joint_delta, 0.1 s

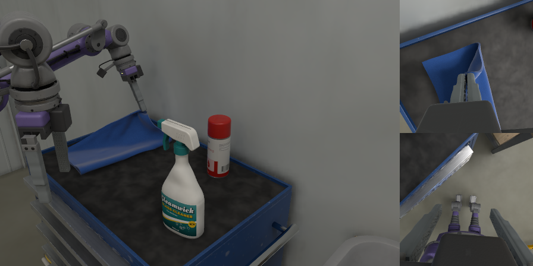R joints -27 14 57 -4 83 27, 413 25 235, 0 0 -100, 0 -100 0, 80. L joints 50 39 70 27 79 -24, 470 612 122, 33 -14 -93, 44 -85 28, 3. Torso joints 278. Camera 660 -480 581, 0 89 -45, 100 0 0

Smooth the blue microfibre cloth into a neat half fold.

L539532525571527517499
